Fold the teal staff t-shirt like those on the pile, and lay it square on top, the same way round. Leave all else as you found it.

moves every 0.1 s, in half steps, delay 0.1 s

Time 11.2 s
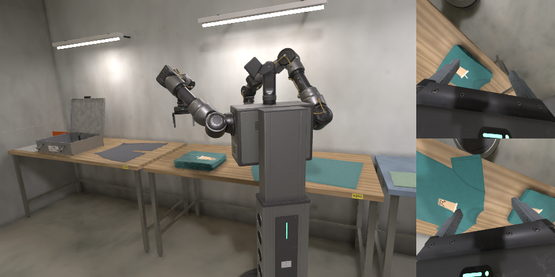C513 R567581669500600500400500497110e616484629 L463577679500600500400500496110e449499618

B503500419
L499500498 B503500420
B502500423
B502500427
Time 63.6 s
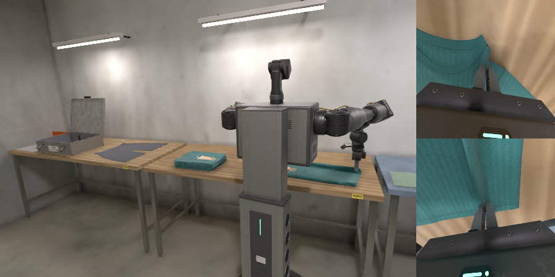C513 R721656641500600499555501583006e716556588 L594656728500600500555500583005e546558700

hold
L500498500
hold
hold
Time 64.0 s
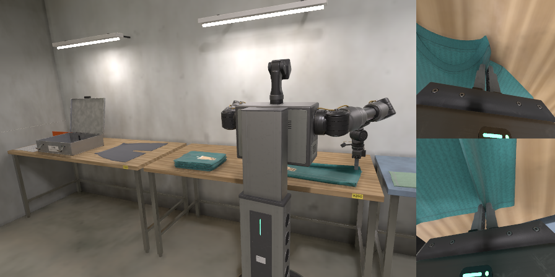C513 R720654640500600499555501583006e717555588 L594654727500600500555500583005e545557700

hold
hold
hold
hold
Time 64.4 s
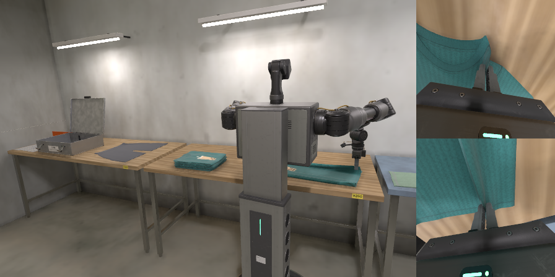C513 R720654640500600499555501583006e717555588 L594654727500600500555500583005e545557700

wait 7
R503508505 L502508503
R505516509 L505518509
R508526514503500501500 L508528514
R510528517 L511532515
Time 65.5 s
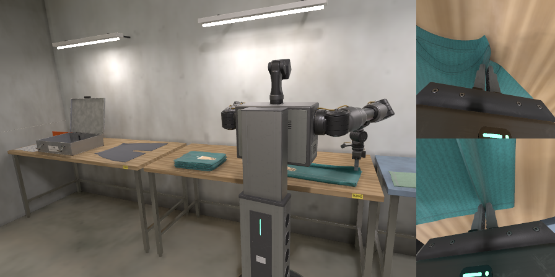C513 R721657642500600499555501583006e716557589 L594657728500600500555500583005e548560700

R509526516 L510530513
R507520512502500499508 L509522511502500499508
R504512507 L504514507
hold
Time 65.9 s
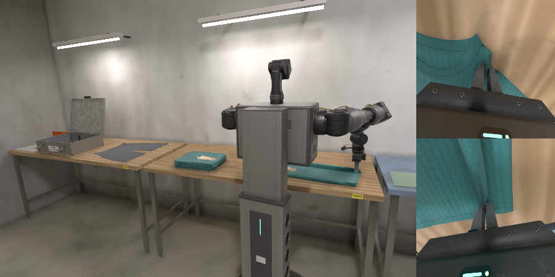C513 R722661644500600500556500583014e714560591 L596662730500600500555500583013e551564699

hold
R500502500
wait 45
R500502500500500500493 L500500500500500500493
R500502500500500500493 L500500500500500500493
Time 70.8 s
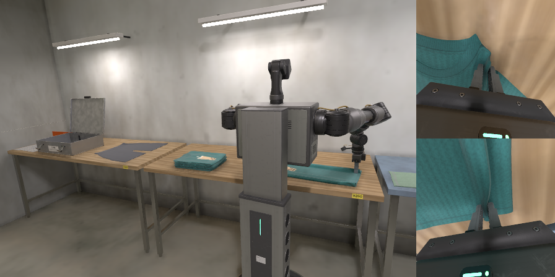C513 R722661644500600500555500583014e714560591 L596662730500600500555500583013e551564699

R500502500500500500493 L500500500500500500493
hold
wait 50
R500498500 L500496500
R498494497 L499492498
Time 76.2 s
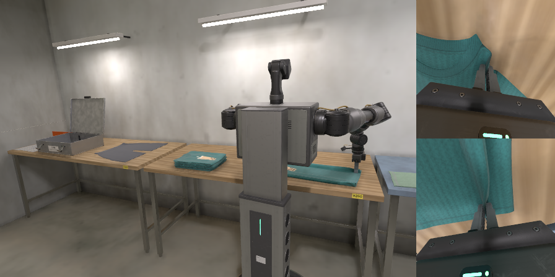C513 R722661644500600500555500583006e714560591 L596661730500600500555500583005e551563699

R497488495498500501490 L497486495
R495484491 L495480491
R494478490 L494476490
R493476488 L491474489
